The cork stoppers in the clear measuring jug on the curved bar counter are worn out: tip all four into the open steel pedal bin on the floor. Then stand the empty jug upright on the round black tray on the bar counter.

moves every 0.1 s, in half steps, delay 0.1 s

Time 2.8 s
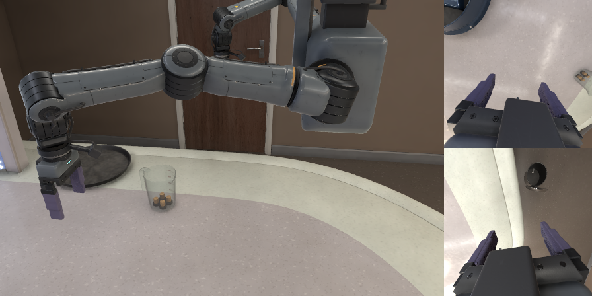C528 R497635648500600500515500599094e566539656 L405631436500600500515500599094e476557454

hold
B500497496
B498490485
B496480469
B494470455
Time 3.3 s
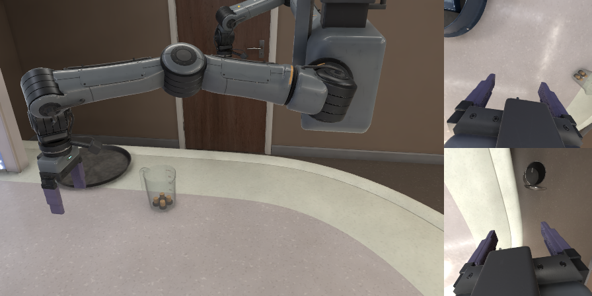C528 R502636653500600500518500598094e569539657 L403631443500600500518500598094e475557458

B493462444
B491457436
B490454431
B489453430
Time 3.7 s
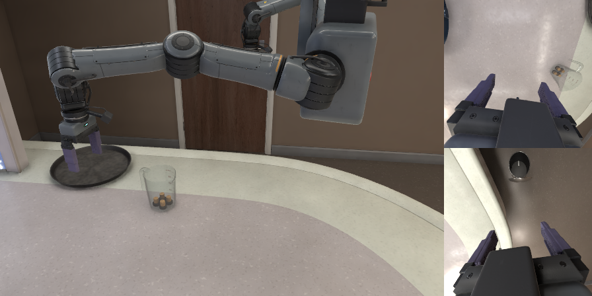C528 R535635681500600500536500593094e599539672 L400631493500600500536500593094e473557490

B490454432
B491458438
B493465446
B494473458
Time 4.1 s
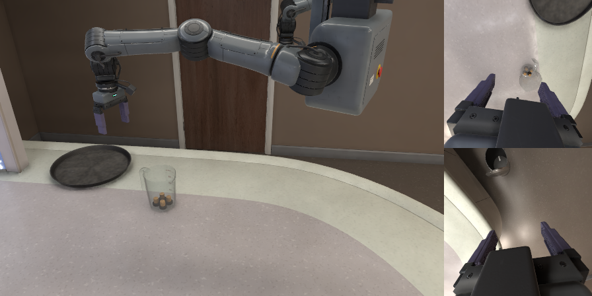C528 R577635705500600500554500584094e639539683 L407631548500600500554500584094e478557532

B496481471
B499491486
hold
hold
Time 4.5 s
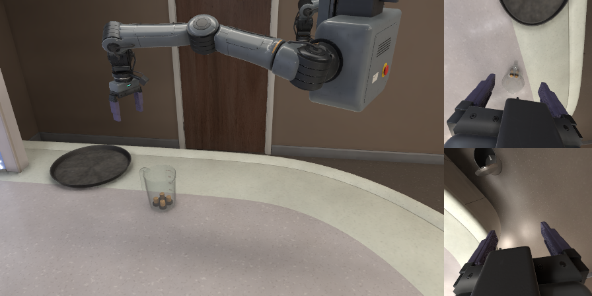C528 R594635712500600500560500580094e658539685 L412631567500600500560500580094e483557550

hold
hold
hold
hold
L509520494500500500472e513498525
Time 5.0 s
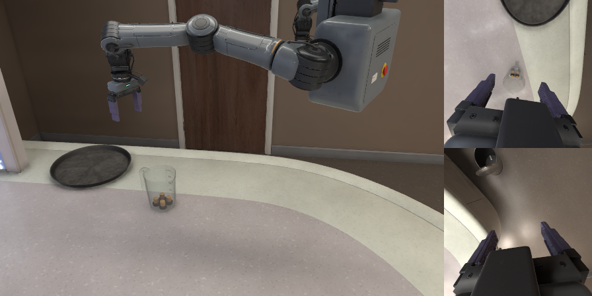C528 R593635711500600500560500580094e657539685 L411631566500600500560500580094e483557550

L519544486498498499500e522492540
L524562485e519502538
L521572485498498499500e515522533
L519580486498498499500e507536523
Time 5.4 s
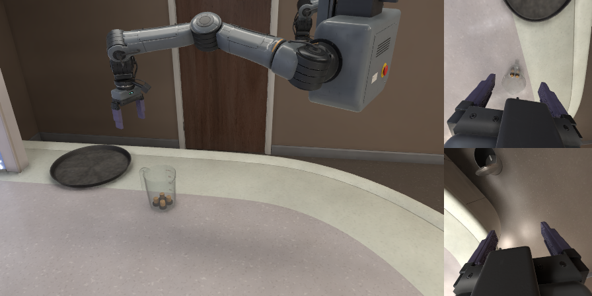C528 R593635711500600500560500580094e657539685 L415639564501600500559500581087e487557556

L517582487
L514578490498500499500
L513572491
L509562494498498499500
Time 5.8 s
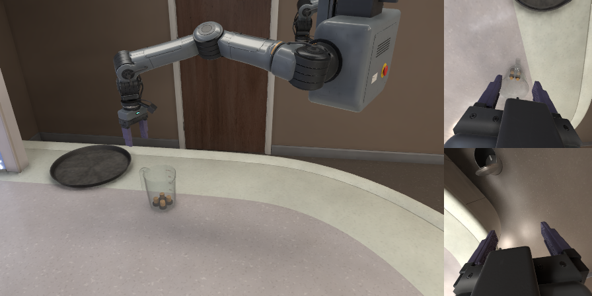C528 R593635711500600500560500580094e657539685 L418657561502600498558500581066e488566561

L506552494
L502532497
L501510498
hold
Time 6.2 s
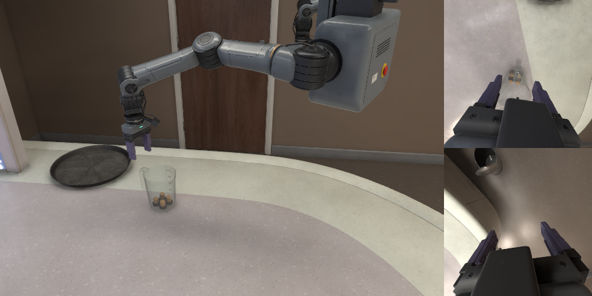C528 R593635711500600500560500580094e657539685 L420668560503600498558500582066e487573561

hold
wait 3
L498500499
hold
hold
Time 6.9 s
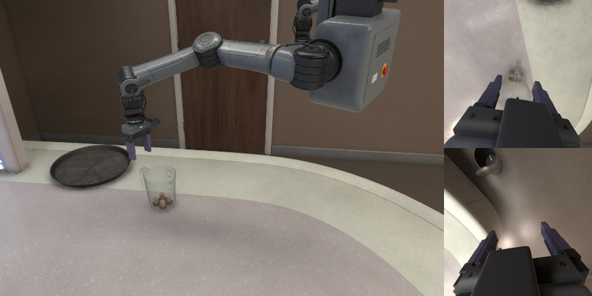C528 R593635711500600500560500580094e657539685 L420668560503600498558500582066e487573561

hold
L500534500
L501566498501498498500
L504574498
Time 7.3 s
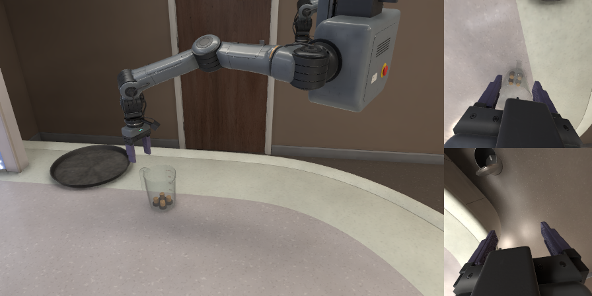C528 R593635711500600500560500580094e657539685 L420674560503600498558500582066e487575560

L501562498
L501548498
L501534498
L500518500
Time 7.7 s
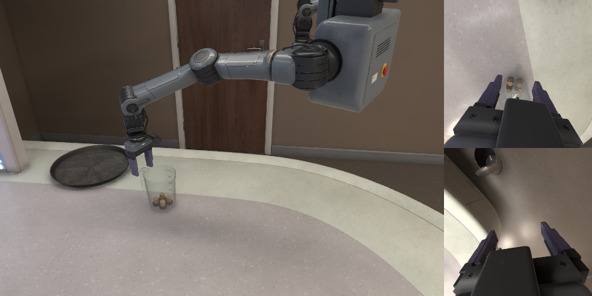C528 R593635711500600500560500580094e657539685 L420686559504600498557500582066e485584556

hold
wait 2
L500498500500500500460
L500500500500500500460
L500500500500500500460
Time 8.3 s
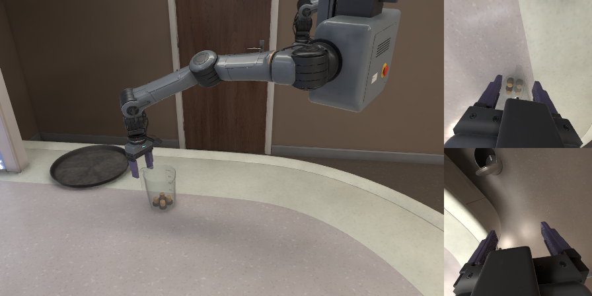C528 R593635711500600500560500580094e657539685 L420687560503600498557500582066e485586555

hold
L500500500500500500460
L500500500500500500460
hold
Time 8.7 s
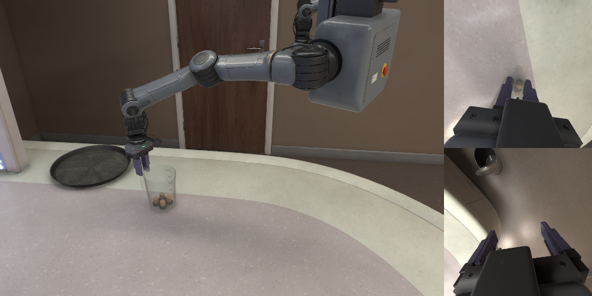C528 R593635711500600500560500580094e657539685 L420687560503600498557500582026e485586555

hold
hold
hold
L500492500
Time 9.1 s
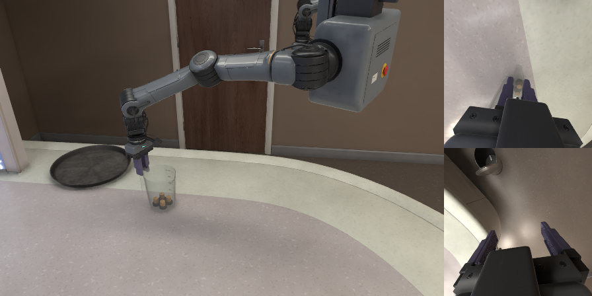C528 R593635711500600500560500580094e657539685 L420688560503600498557500582022e485586555

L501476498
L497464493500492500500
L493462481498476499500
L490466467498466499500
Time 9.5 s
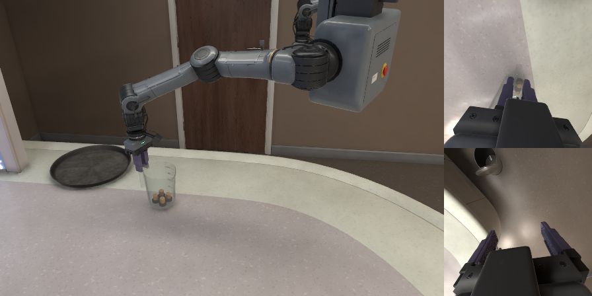C528 R593635711500600500560500580094e657539685 L420682559503600498553500585022e485583557

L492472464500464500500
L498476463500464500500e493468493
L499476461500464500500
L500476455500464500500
